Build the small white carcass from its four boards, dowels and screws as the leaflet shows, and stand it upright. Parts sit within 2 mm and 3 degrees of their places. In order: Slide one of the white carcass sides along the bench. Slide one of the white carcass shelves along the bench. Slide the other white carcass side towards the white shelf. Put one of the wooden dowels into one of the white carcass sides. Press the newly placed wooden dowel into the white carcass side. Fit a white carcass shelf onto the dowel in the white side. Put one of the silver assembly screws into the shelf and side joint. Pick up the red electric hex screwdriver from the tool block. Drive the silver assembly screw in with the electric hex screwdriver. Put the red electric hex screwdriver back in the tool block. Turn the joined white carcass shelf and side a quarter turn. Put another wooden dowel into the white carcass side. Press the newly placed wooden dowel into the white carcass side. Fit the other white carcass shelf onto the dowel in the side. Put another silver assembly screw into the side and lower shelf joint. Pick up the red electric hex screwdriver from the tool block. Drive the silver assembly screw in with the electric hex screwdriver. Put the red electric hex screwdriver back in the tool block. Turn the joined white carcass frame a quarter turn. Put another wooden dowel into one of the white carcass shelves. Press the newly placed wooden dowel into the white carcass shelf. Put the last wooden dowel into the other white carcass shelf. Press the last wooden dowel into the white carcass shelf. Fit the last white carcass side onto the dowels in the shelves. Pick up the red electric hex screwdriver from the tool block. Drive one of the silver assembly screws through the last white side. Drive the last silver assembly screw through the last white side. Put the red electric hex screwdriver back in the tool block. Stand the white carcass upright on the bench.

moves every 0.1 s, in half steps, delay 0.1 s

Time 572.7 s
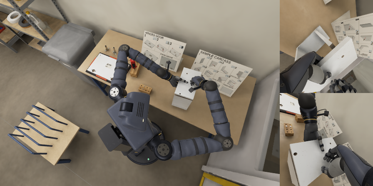C566 R567745365500600500479500598020t515529624i521564625m504565625r487566622l472568609e585715266 L557753379592501461494401485009t515468624i520442625m503444626r487447622l472447609e444704426

L498506498
L498500500498500500500
hold
hold
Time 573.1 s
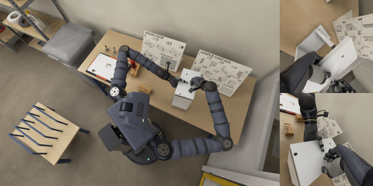C566 R567745365500600500479500598020t515529624i521564625m504565625r487566622l472568609e585716266 L557754379593499462494401487009t515468624i520442625m503444626r487447622l472447609e444706426

hold
R498502500 L498500500
R498506500 L500502500500502498500
R500510500 L500502500
R500510500 L500502498
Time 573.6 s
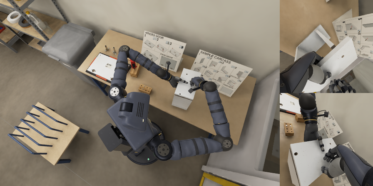C566 R567746365500600500479500598020t515529624i521564625m504565625r487566622l472568609e585716266 L557755379592499461493401487009t515468624i520442625m503444626r487447622l472447609e444706426

R500508498 L498504498
R500508498
R500508500 L498502500
R498510500 L500502500
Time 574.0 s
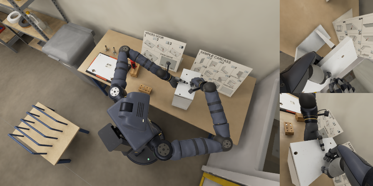C566 R567748365500600500479500598020t515529624i521564625m504565625r487566622l472568609e585717266 L557756378592499461493401487009t515468624i520442625m503444626r487447622l472447609e444707426

R498510500 L500504500
R500510500
R502510500
R500512498
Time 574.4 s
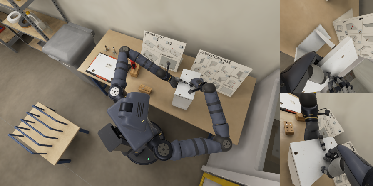C566 R567750365500600500479500598020t515529624i521564625m504565625r487566622l472568609e585719265 L557756378592499461493401487009t515468624i520443625m503444626r487447622l472447609e444708426

hold
R500510500t501499500
hold
R500510500500500502500
Ri500501501
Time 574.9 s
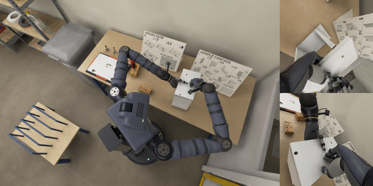C566 R567750365500600500479500598020t515529624i521564625m504565625r487566622l472568609e585719265 L557756378592499461493401487009t515468624i520443625m503444626r487447622l472447609e444708426

hold
hold
R500514498t501500501 Lm502515492
R500518498i500502500 L500502500
R500522498
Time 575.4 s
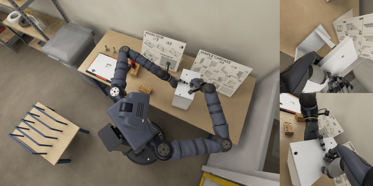C566 R567750365499600501479499598020t515529624i521564626m504565625r487566622l472568609e585719265 L557757378592499461493401487009t515468624i520443625m503444626r487447622l472447609e444708426

R500524500i500502500
R500528500t502499501 L502502500
R500530500
R500534500 L502502500
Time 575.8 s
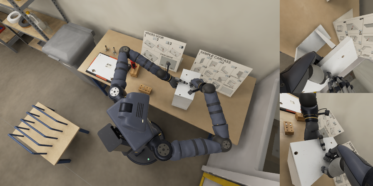C566 R567751365500600501479499598020t515529625i521565625m504565625r487566622l472568609e585719265 L557757378592499461493401487009t515468624i520442625m504444626r487447622l472447609e444708426

R500536500
R500540500 L502502500
R500542500
Rt502499500
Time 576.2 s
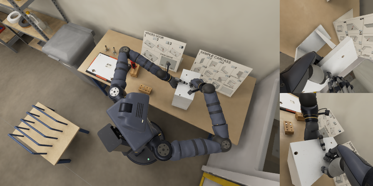C566 R567751365500600500479500598021t514529625i521565625m504565625r487566622l472568609e585720265 L557758378592499461493401487009t515468624i520442625m504444626r487447622l472447609e444709426

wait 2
R502540498i500502501
Rt503499501
R500542498
R500546498t503500501
R500548498
R502550498
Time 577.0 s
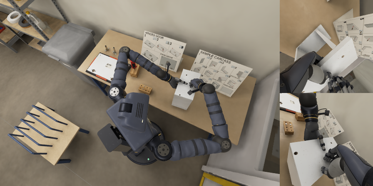C566 R567751365500600501479499598021t514528624i521564625m504564625r487566622l472568609e585720265 L557758378592499461493401487009t515467624i520442625m504444626r487447622l472447609e444709426

Ri500503501
hold
hold
R502554498t504500501m500501500
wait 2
Rm500499500 L505502505
Rm500499500
L503502503
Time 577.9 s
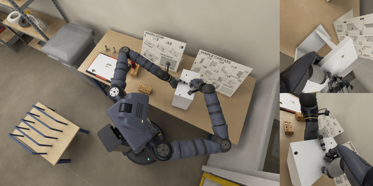C566 R567751365500600501479499598021t514529624i521565625m504565625r487566622l472568609e585720265 L557758378592499461493401487009t515467624i520442625m504444626r487447622l472447609e445709426

R502554500
Rt504499502 L505502505
hold
Rt505499502
hold
Rt505498501 L505504505t499467486i500518492m501511495r501507496
Lt499490497i500505498m500503498r500502499
